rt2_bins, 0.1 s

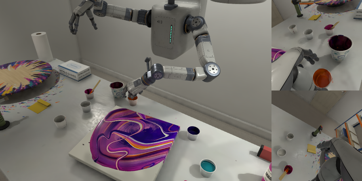R 484 -233 407, 0 0 -100, 97 -23 0, 96, tips 15 -12 123, 21 106 124, 4 106 125, -13 107 122, -28 104 102. L 417 11 78, -25 -33 -91, -80 60 0, 72, tips 15 -3 124, 24 -90 126, 6 -90 125, -10 -42 64, -21 -39 59. Camera 1089 591 683, -64 -53 -55, -63 78 -2

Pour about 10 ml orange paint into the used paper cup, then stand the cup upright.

0 128 128 128 128 128 128 0 128 128 128 128 128 128 128 128 128 128 128 128 128 128 128 125 129 144 128 128 128 64 128 128 128 128 128 128 128 128 128 128 128 128 128 128 128
